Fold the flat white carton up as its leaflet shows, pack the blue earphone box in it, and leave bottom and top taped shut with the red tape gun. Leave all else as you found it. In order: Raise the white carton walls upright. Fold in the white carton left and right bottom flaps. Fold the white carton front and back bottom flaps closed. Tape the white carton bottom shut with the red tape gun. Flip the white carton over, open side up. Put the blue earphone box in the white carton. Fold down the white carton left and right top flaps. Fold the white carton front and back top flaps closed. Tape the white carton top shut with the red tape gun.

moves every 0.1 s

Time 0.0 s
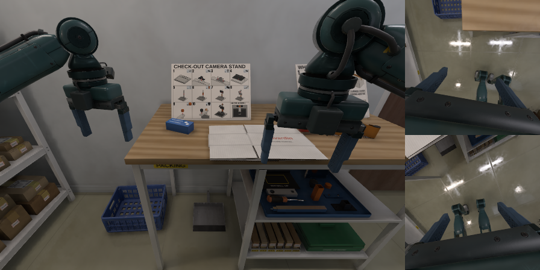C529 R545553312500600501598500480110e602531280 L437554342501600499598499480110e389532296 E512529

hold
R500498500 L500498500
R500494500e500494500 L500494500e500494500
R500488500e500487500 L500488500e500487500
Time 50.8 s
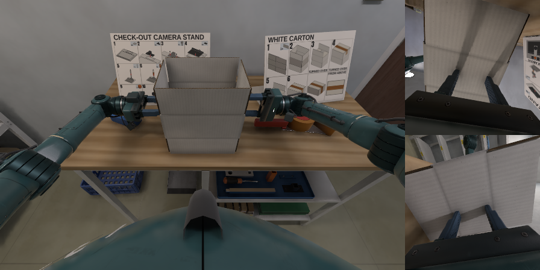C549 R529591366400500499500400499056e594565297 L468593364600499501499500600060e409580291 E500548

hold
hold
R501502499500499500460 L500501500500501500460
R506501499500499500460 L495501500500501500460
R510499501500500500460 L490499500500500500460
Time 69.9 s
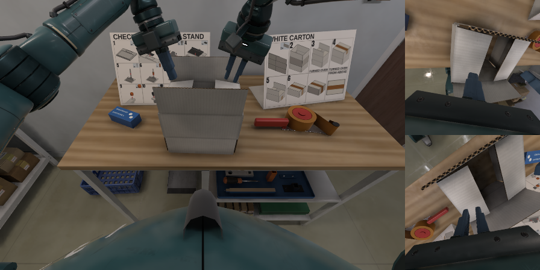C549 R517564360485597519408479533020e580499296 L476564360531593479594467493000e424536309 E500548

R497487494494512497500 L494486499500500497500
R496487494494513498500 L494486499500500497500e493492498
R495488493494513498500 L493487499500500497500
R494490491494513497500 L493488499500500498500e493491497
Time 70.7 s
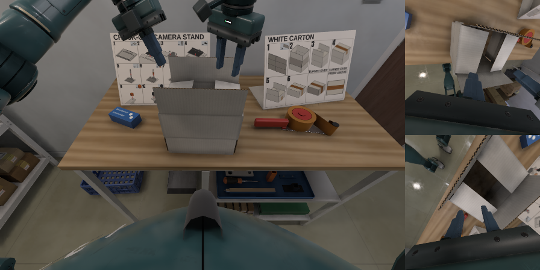C549 R513555354498600505427495569040e567494296 L470554359539590479591459494000e419532308 E500548

R494497491494513498500 L492496499500500497500
R494499492496513499500 L493498500501500497500
R493500493499513500500 L493498500502499497500
R493500493500513500500 L492498499502498497500
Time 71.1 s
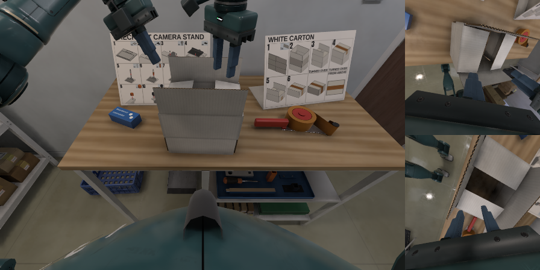C549 R511555350499600499443500582040e564492296 L467553359543588481589455493000e415533306 E500548

R493500493500514500500 L492499499502498497500
R492500493500514500500 L492499500503498497500
R491500493500513500500 L492499500503499496500
R491500492500513500500 L491498500502499496500
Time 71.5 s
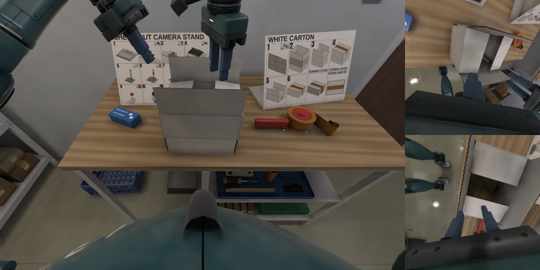C549 R507555347499600499461500592040e562490294 L463552359548586486587451494000e409535304 E500548

R490501492500513500500 L491498500502498497500
R490501492500513500500 L491499500503498497500
R490500492500514500500 L490500500503499496500
R490500492500514500500 L490500500502499496500
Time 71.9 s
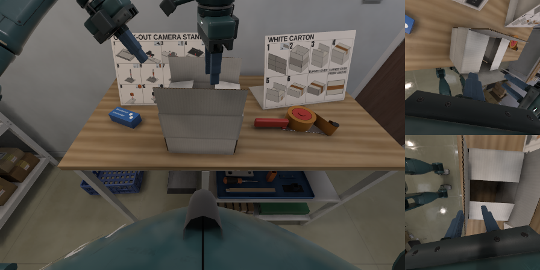C549 R503555344499600500482500598040e559488293 L459552359553584490584446494000e404537302 E500548

R489502492499513500500e489494495 L491499499502498497500
R490502493500513500500 L491499499502498497500
R491501493500512500500 L491499500502499497500
R494501495500507500500 L494500500502499498500
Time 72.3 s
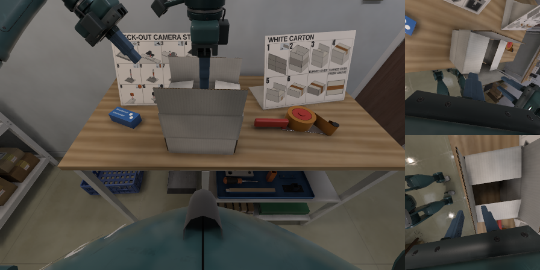C549 R499556341499600499502501600040e554486290 L455551359557582494582443494000e399539299 E500548

R498500499500502500500
hold
hold
hold
hold
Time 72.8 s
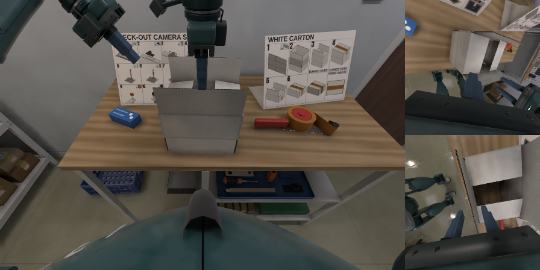C549 R499556340499600499504501600040e554485290 L455551358558582495581442494000e398540298 E500548

R500503500
R500506500
R500512500
R499516500
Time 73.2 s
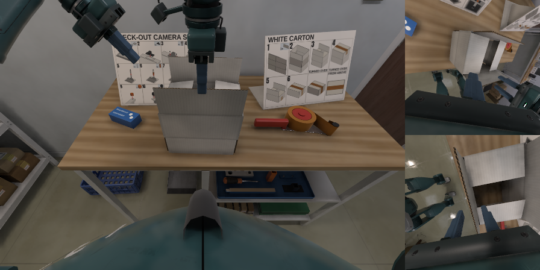C549 R499559340499600499504501600040e554486291 L455551358558582495581442494000e398540299 E500548

R499518499
R499519499
R499519500
R498517500
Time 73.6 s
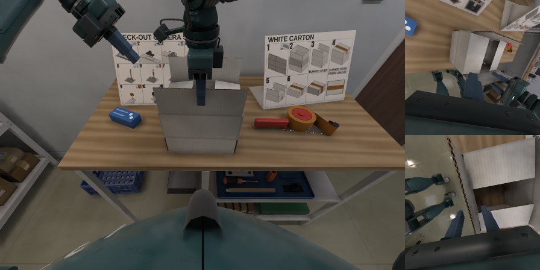C549 R498568340499600499504501600040e553489293 L455551358558582495581442494000e398540299 E500548

R498512499
R499508499
hold
hold
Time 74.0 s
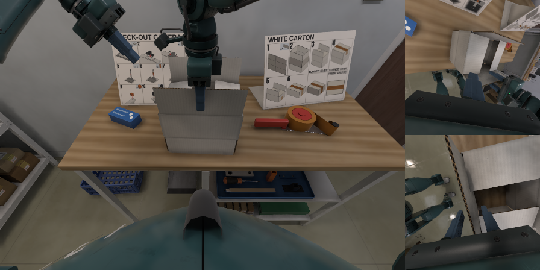C549 R498571340499600499504501600040e553490294 L455551358558582495581442494000e398540298 E500548

hold
R500500500500500500460
hold
hold
hold
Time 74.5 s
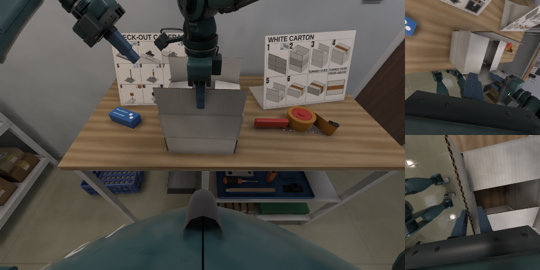C549 R498571340499600499504501600019e553490294 L455551358558582495581442494000e398540299 E500548

hold
hold
hold
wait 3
R502500500500499500500
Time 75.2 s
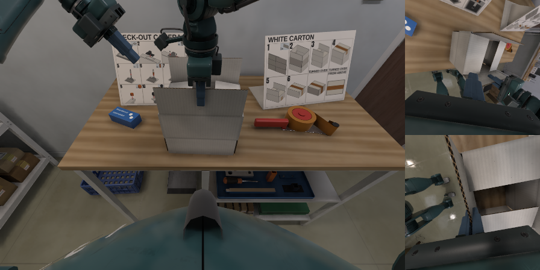C549 R498571340499600499504501600003e553490294 L455551358558582495581442494000e398540299 E500548

R503500501500497500500
R505500501500495500500
R506500500500495500500
R506500500500494500500
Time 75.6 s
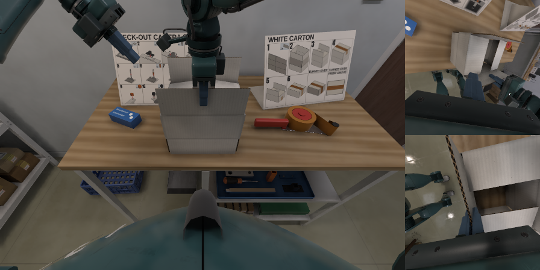C549 R500571340499600499498501600003e555490294 L455551358558582495581442494000e398540298 E500548

R506500501500493500500
R508500501500492500500
R509500501500492500500
R510500502500490500500e513505503
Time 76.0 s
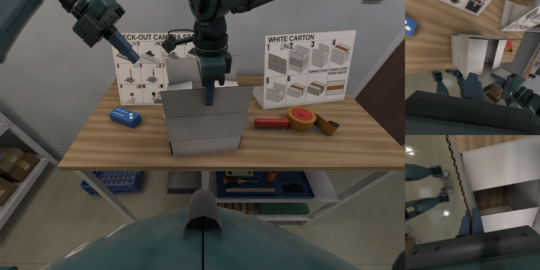C549 R503571340500600499486500599003e558490294 L455551358558582495581442494000e398540299 E500548

R512500503500488500500e518509506
R514500503500487500500
R514500504500487500500
R515501505500485500500
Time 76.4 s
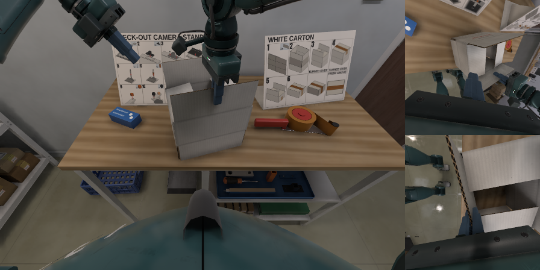C549 R508571342500600499467500594003e565493296 L455551358558582495581442494000e398540299 E500548

R515501506500484500500
R516501508500484500500
R516501509500484500500
R515501508500484500500
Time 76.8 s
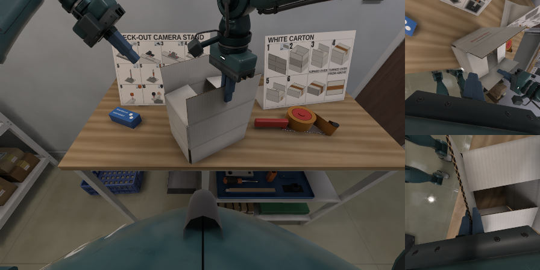C549 R515571345500600499444500583003e571496297 L455552358558582495581442494000e398540299 E500548

R514501508500485500500
R513501509500485500500
R513501509500485500500
R511501509500486500500
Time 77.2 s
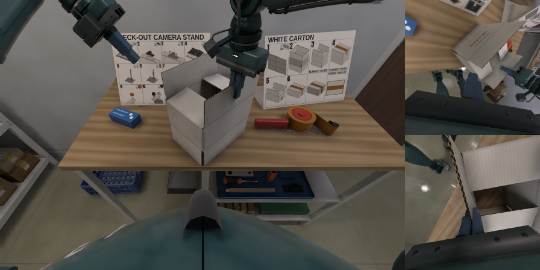C549 R520571348500600499427500568003e575499298 L455552358558582495581442494000e398540299 E500548

R510500509500488500500
R508500508500489500500
R506500507500490500500
R505500506500492500500
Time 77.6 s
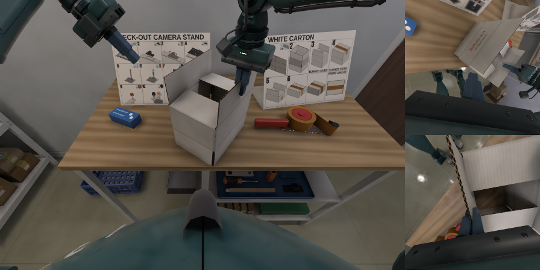C549 R524571352500600499416500554003e577501298 L455552358558582495581442494000e398540298 E500548

R505500506500493500500
R504500505500493500500
R504500505500493500500
R503500504500495500500
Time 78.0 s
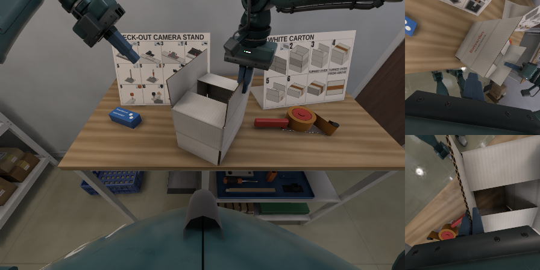C549 R526571354500600499410501544003e578503299 L455551358558582495581442494000e398540298 E500548

R501500503500497500500
R500500501
R500500499500501500500
R499500497500503500500
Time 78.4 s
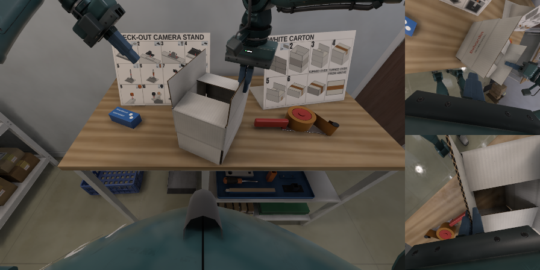C549 R526571354500600499410500543003e578503299 L455552358558582495581442494000e398540298 E500548

R498500497500504500500
R499500498500503500500
hold
hold
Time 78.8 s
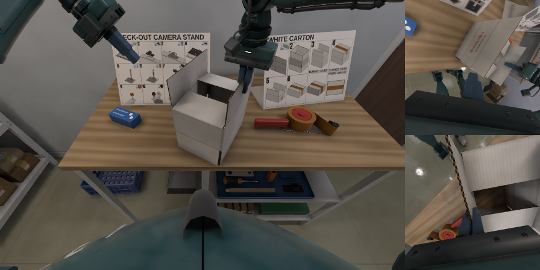C549 R526571354500600499411500546003e578502299 L455552358558582495581442494000e398540298 E500548

hold
hold
R500500500500500500521
hold
hold
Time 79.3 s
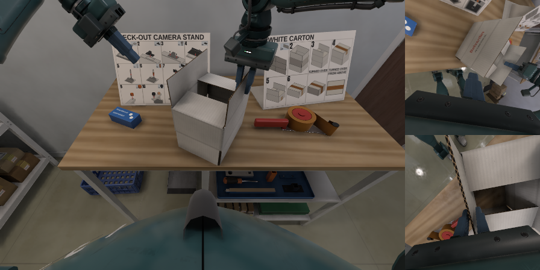C549 R526571354500600499411500546016e578502299 L455552358558582495581442494000e398540298 E500548

hold
hold
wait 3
R499490500 L503502501504503500500
R499480499 L506504502509506501500
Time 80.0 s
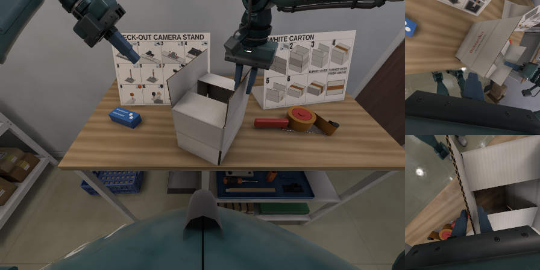C549 R526569354500600499411500546024e578502299 L455552359558582496581442491000e398540298 E500548

R500477499 L506505502510507501500
R500478499 L506504502510507501500
R500481500 L508504502510507501500
R500485501 L510505502511507501500
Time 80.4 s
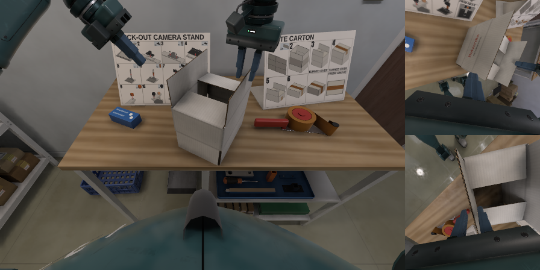C549 R526559353500600499411500546024e577499297 L458554360556583503580447473000e398542298 E500548

R500490501 L510505502511507501500e497501498
R501494501499500501500 L510504503510506501500
R501497500499500505500 L511503506510502500500
R501500499500499509500 L511502508509499499500
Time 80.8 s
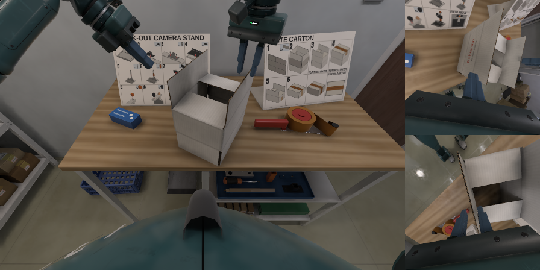C549 R526557354497600499411498546024e578499297 L463556362556582512578453459000e397544297 E500548

R501500499500499507500 L507501505505498500500
L503500501502499500500
L500500500
hold
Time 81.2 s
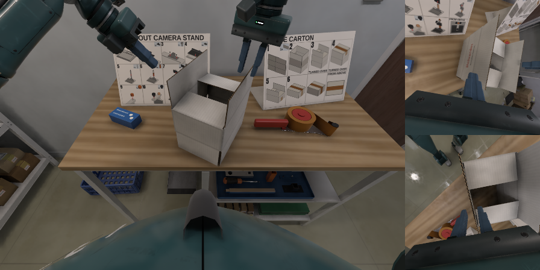C549 R526557353491600498411492545024e581500296 L465556363556581517579455458000e397544297 E500548

R500500499500500501476 L501500502
R503501497500499506500 L507500509504498500500
R506501495500499510500 L512501518508496499500
R509501494499499512500 L515502522509496499500
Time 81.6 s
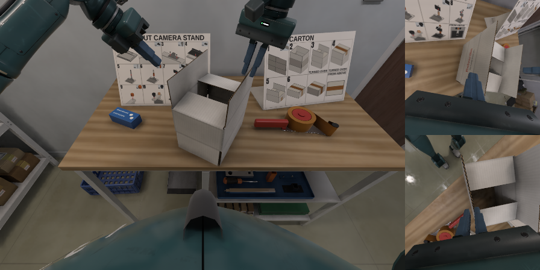C549 R527557352483598498412485545006e587501295 L468557367556580524580457458000e398545298 E500548

R509501494499498513500 L515502523510496499500
R508501494500498513500 L514502522510496499500
R507501493500499512500 L512502521510496499500
R505501495499499512500 L511502516510496499500
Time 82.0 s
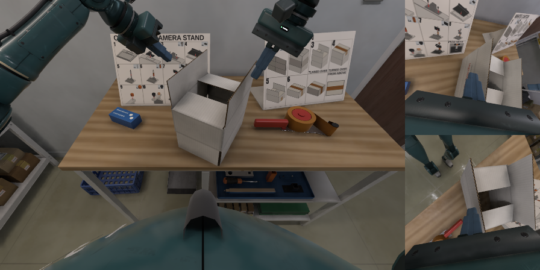C549 R531557349464593497415469543000e598507291 L474557377555574538582462456000e402547301 E500548

R504501497499498512500 L510502511509496499500
R502502499499497512500 L508502505506497500500
R501502500500497511500 L507504501503499501500
R500504500500497511500 L506505500502500502500
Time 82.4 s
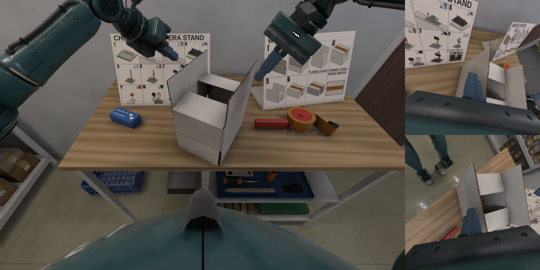C549 R532557349448585495421454540000e605513289 L477559380553570547583466456000e403548301 E500548

R500506501500496511500 L506506499501500502500
R500507502500496511500 L506507498501500502500
R499508503499497511500 L506508497501500502500
R499510503499497511500 L505508497501500502500
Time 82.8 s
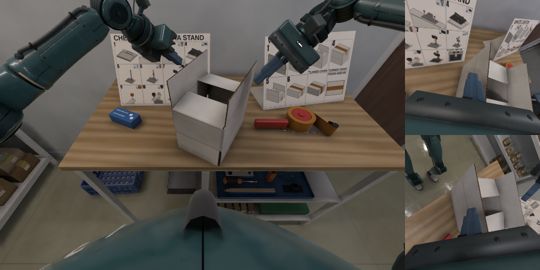C549 R531560349435575491427441536000e608520289 L480562379551571549585470456000e404549301 E500548

R499510504500497511500 L505508496501500502500
R499511505500496511500 L504509495501500502500
R499510505500496510500 L503509494e496500498
R499506503500498506500e499507502 L501506496501500501500
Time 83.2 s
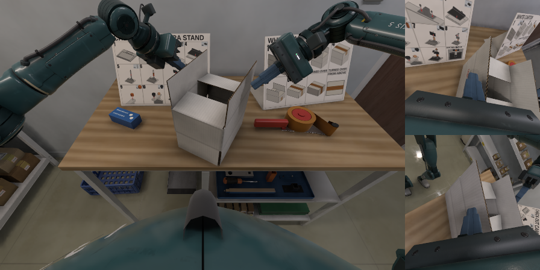C549 R531564351424564487436430532000e608528290 L482565377549572549585473455000e404550301 E500548

hold
hold
hold
R497500501 L503499499499500500500
